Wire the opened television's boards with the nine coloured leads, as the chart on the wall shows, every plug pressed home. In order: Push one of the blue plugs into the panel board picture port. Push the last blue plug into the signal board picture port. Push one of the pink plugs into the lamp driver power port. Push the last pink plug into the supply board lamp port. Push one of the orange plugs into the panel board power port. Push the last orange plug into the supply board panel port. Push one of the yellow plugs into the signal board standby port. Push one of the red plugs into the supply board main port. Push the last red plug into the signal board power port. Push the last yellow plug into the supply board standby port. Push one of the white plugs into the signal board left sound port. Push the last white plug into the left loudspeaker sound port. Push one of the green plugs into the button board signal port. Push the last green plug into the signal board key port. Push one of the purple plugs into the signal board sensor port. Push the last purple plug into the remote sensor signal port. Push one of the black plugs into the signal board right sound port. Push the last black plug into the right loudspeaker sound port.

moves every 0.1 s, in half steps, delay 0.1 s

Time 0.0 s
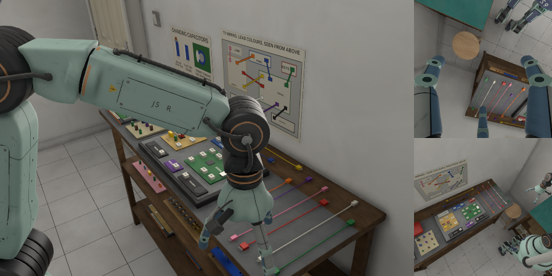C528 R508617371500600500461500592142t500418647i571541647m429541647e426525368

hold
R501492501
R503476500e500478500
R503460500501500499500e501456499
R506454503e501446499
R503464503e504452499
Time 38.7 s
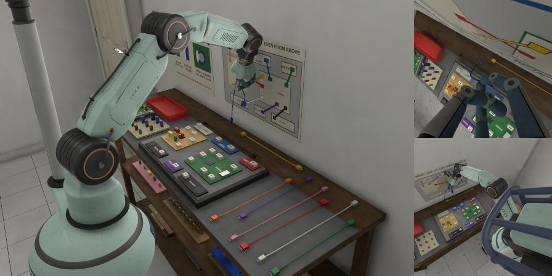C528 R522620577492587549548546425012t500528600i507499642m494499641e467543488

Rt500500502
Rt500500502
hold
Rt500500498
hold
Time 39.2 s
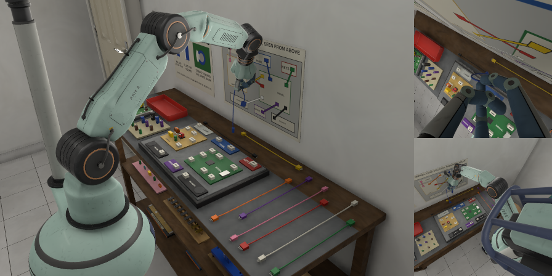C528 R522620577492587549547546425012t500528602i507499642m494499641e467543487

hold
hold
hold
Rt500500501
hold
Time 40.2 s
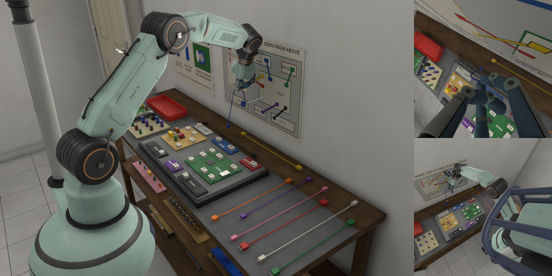C528 R522620577492587549547546425012t500528602i507499642m494499641e467543487

hold
hold
hold
Rt500500501
hold
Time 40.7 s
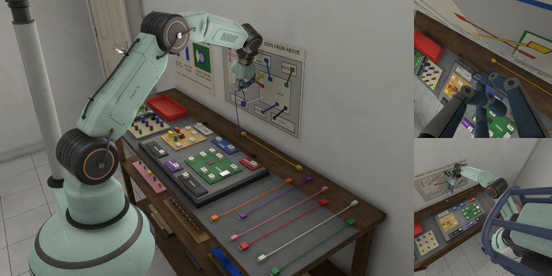C528 R522620577492587549547546425012t500528600i507499642m494499641e467543487

Rt500500502
Rt500500502
hold
Rt500500498
hold
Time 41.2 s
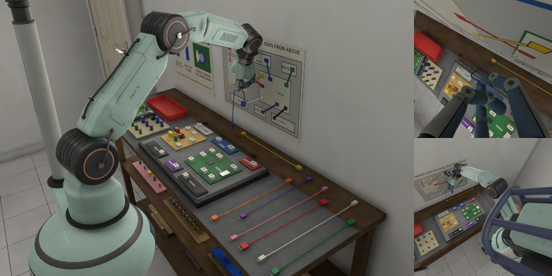C528 R522620577492587549547546425012t500528602i507499642m494499641e467543487

hold
hold
hold
Rt500500501
hold
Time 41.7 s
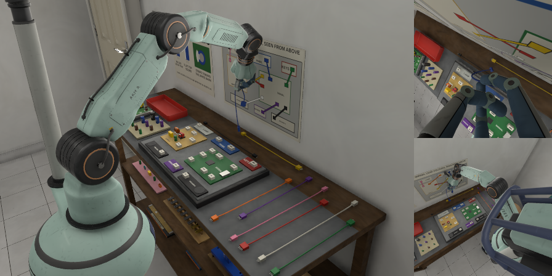C528 R522620577492587549547546425012t500528600i507499642m494499641e467543487

Rt500500502
Rt500500502
hold
Rt500500498
hold
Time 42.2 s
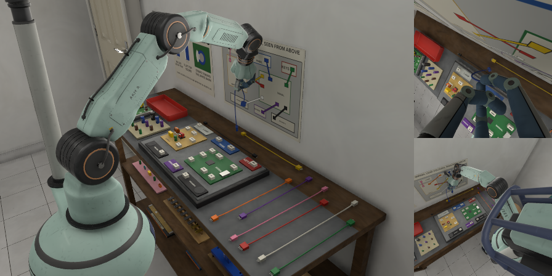C528 R522620577492587549547546425012t500528602i507499642m494499641e467543487

hold
hold
hold
Rt500500501
hold
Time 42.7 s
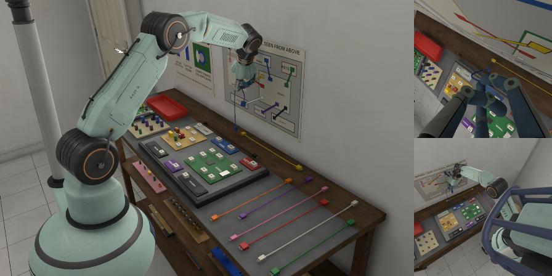C528 R522620577492587549547546425012t500528600i507499642m494499641e467543487

Rt500500502
Rt500500502
hold
R503512493t500500498
R507530483t500499497
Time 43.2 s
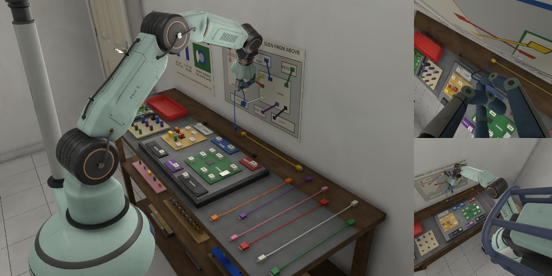C528 R522620577492587549548546425012t500528602i507499642m494499641e467543487

R513542473
R519546464
R522546459
R526546454t500500501
R527542456
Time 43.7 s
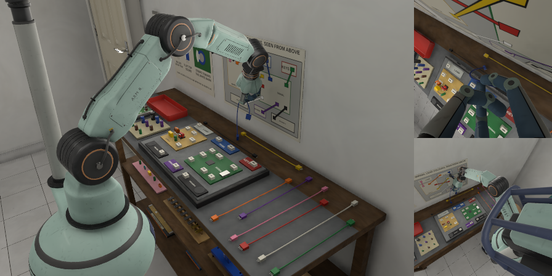C528 R527632567492587549547546425011t500527599i507499642m494499641e470544485

R529540454t500501502
R530540456499500498500t500501502
R530540453
R530536453496500498500t500500499
R530534453496500498500t500499498
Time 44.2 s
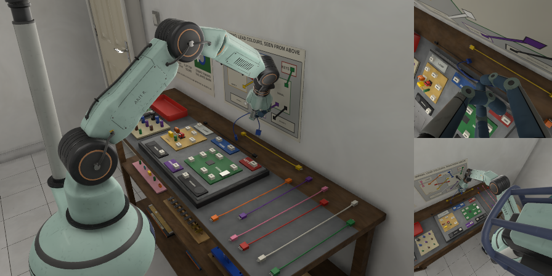C528 R535643555493587548548545425012t500528602i507499642m494499641e476547481

R529536454496500498500
R530540453496500498500
R532538455496500498500
R532536455495500496500
R532538455495500496500t500501501
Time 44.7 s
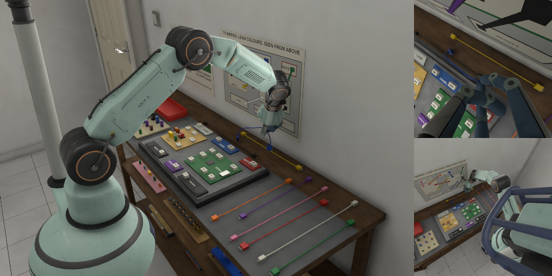C528 R544654542494589545549542423011t500527600i507499642m494499641e483551477

R529540459496500498500
R524550468496500498500t500501502
R516556478
R503558498498500497500t500499499
R491556519t500499498
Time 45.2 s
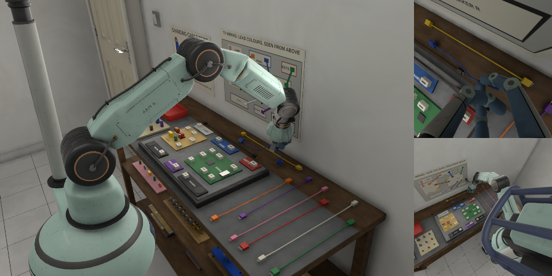C528 R550667533496591542550538422012t500528602i507499642m494499641e489559475

R481548531
R481534531t500500499
R486520522
R493508510t500500501
hold
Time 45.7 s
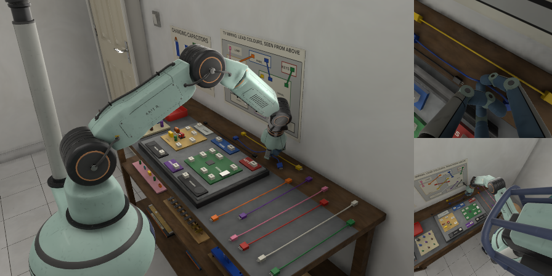C528 R546677540497591541550537422012t500528599i507499642m493499641e490565480

Rt500500502
R500500500t500501502
hold
Rt500500498
hold
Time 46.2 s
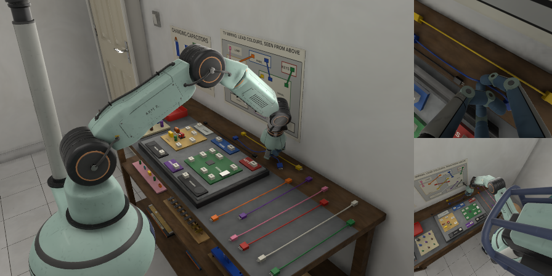C528 R546677540497591542550537422012t500528602i507499642m493499641e489565480

hold
R493500497498486501500
R489500495498470501500
R488500494500466500500t500500501
R487502492500466500500
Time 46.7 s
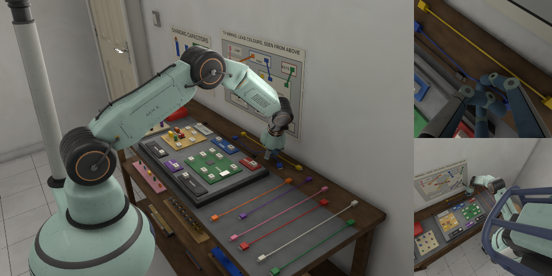C528 R545677539492591540558537428012t500528600i507499642m493499641e490566480

R486500495500464500500t500500502
R486500495500466500500
R493500497500480500500
Rt500500498
hold
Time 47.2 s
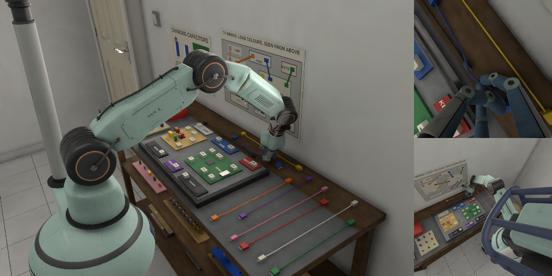C528 R541677538481591537577537447012t500528602i507499642m493499641e491569481

hold
Ri509510504m491510505
Ri508510504m492510504
Rt500500501i509509504m491509504
Ri509506502m491507502
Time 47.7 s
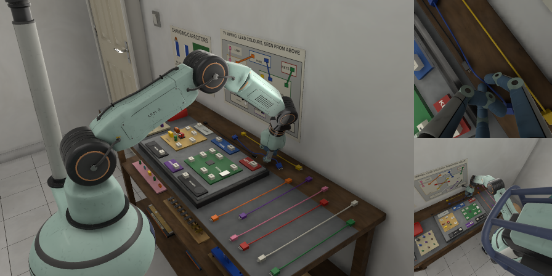C528 R541677538481591536577537447021t500528599i513507645m488506645e491569481

Rt500500502
hold
Rt500500502
hold
hold
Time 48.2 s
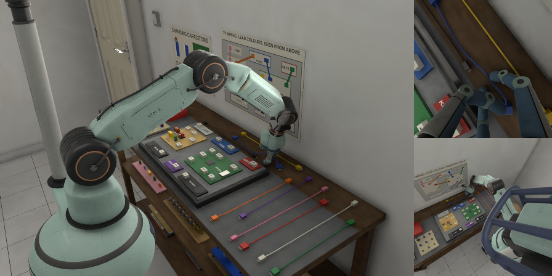C528 R541677538481591536577537447033t500528602i520511646m481511646e491569481

hold
hold
R497472502501508502500
R495444504501520504500
R493430507497536510500
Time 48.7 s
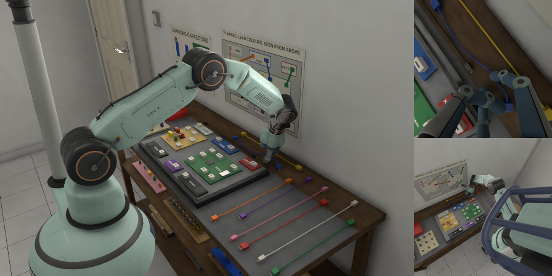C528 R541672538482591538574538444033t500528603i520511646m480512646e491567480

R491430511495550516500
R493430515495558521500
R492432516495562524500
R491438519495562524500
R488442521498562524500
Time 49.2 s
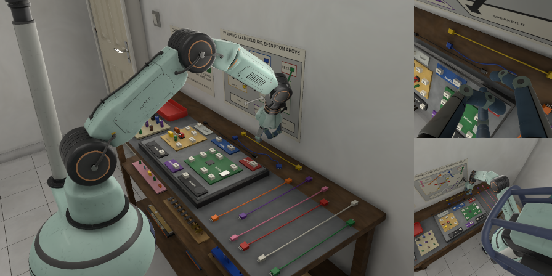C528 R539654542487590542529544415033t500528603i520511646m480512646e484554478

R486448522499560526500
R489450525497560527500
R487454529498560528500
R482458533498558528500
R479466535498558531500
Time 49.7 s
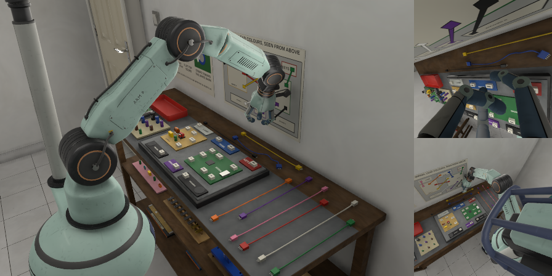C528 R535640549490588547467541415033t500528602i520511646m480512646e477545478

R478474538498558531500
R476482542499558533500
R474486543497556534500
R473494544496556535500
R473504544497556537500
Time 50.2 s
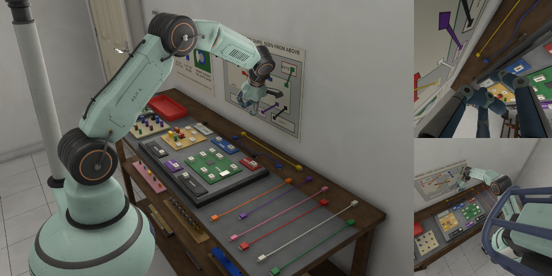C528 R529634560490586550418521447033t500528603i520511646m480512646e473543481

R474514543497554537500
R477522539493554537500
R479528535493552537500
R480534534493554537500
R482538533490554537500
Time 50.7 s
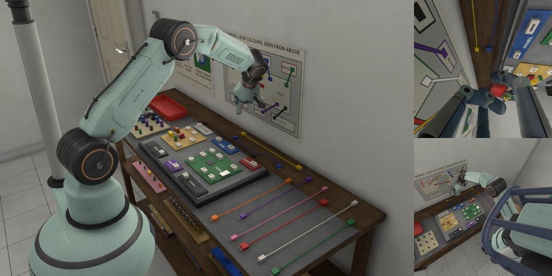C528 R522639572486585551401486496033t500528603i520511646m480512646e472547487

R484544529488552538500
R488550524488554538500
R490552520487554537500
R491556519487554537500
R493562517486552535500
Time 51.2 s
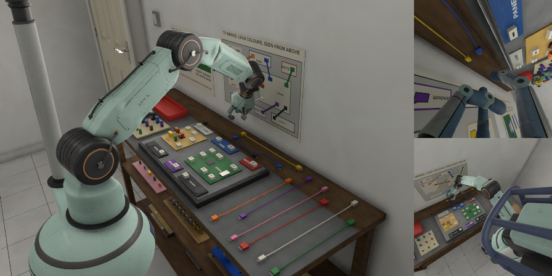C528 R518652579481585549423456546033t500528602i520511646m480512646e475557494

R493564515486548532500
R494562512487544529500
R496554508489532523500
R498544504495520514500
R498528501497510507500
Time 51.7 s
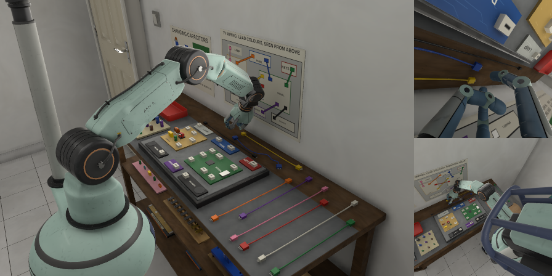C528 R516668582477585547460447575033t500528602i520511646m480512646e478569499

hold
hold
hold
R500518500500502500500
R500538503500504500500
R500542503500504500500
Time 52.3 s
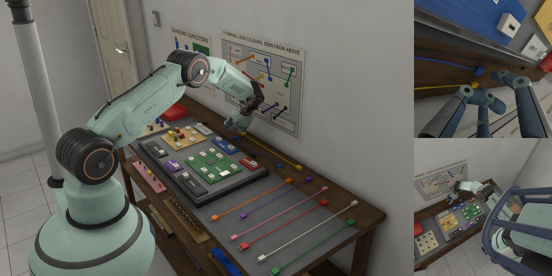C528 R516672582477585548464447577033t500528603i520511646m480512646e479573500

R500536500
R500526500
R500518500
R501510502
Ri499500501
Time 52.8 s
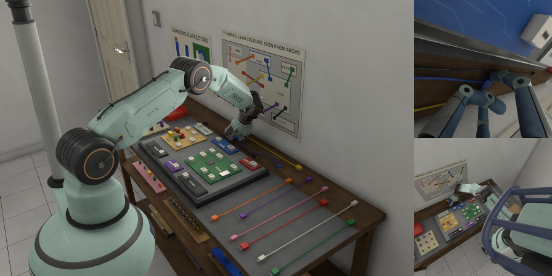C528 R516681582478585548465447577033t500528603i520512646m481512646e480578501

Rm499498501
Ri498498502m498498502
Ri494496501m505494501
hold
Ri494496501m505494501
